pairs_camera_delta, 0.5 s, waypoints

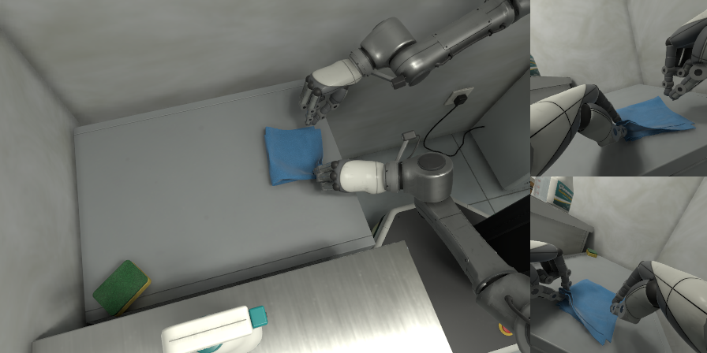R 107 -132 856, -33 67 67, -88 4 -47, 0, tips 17 43 134, 19 56 136, 7 48 74, -11 45 65. L 127 -9 847, -53 4 85, 85 -1 53, 0, tips 17 -43 134, 18 -58 135, 7 -47 70, -11 -45 63. Camera 1504, 1 -41 -91

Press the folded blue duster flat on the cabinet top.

R: position x=+0 y=+0 z=+0 thumb thumb_x=+1 thumb_y=+3 thumb_z=-1 index index_x=+0 index_y=-2 index_z=+0 middle middle_x=+0 middle_y=+0 middle_z=-1 ring ring_x=+0 ring_y=+0 ring_z=+0 | L: position x=+6 y=-1 z=-2 rotation rx=-0.1 ry=-0.7 rz=+0.3 grip=+11 thumb thumb_x=-2 thumb_y=+12 thumb_z=+0 index index_x=-2 index_y=-12 index_z=+0 middle middle_x=+0 middle_y=+0 middle_z=+8 ring ring_x=+0 ring_y=+2 ring_z=+8
